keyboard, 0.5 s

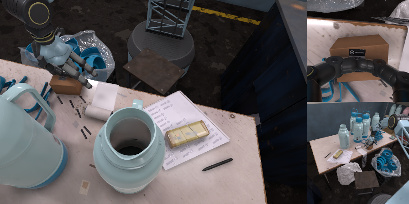R -294 563 438, 0 100 1, 99 0 -16, 0, tips 0 -13 157, 30 115 165, 0 7 160, -30 111 167. Camera 1237, 10 85 51, 99 -12 0

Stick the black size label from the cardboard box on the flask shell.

> r2 z9 thumb 0 -10 2 index 0 10 -7 middle 0 12 1 ring 0 11 -6
